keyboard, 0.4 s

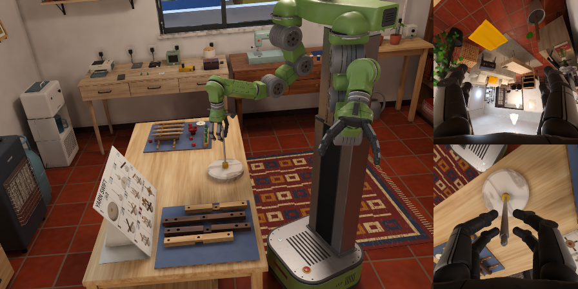R -47 833 1533, 0 100 0, -43 0 -90, 24, tips 18 -20 147, 18 20 146, -18 21 147, -18 -20 147. L 326 562 883, -30 70 -65, 91 0 -41, 126, tips 18 74 147, 18 -74 147, -18 -74 147, -18 74 147. Base. Camera 1032, -4 50 87, 100 7 0

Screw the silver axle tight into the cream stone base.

R> s14 q46
